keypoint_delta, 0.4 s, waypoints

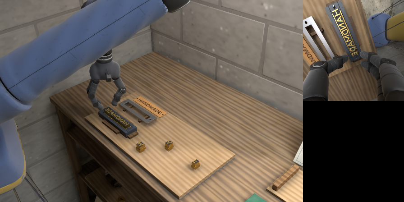R -217 745 1088, -7 100 -5, -97 -8 -23, 35, tips 0 -27 176, 15 28 179, -15 33 178. Camera 829, -4 57 82, 100 6 0

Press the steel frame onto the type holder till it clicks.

R594502497529496552500504472t500482500i500515499m500510500
